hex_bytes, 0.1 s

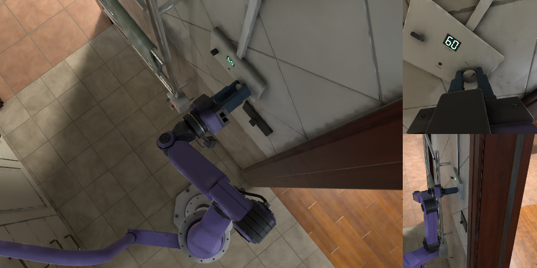R 88 770 231, 79 0 62, 43 -71 -55, 30. Camera 2062, -1 99 16, 100 1 0

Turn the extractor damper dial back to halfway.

800800800800800800BAA
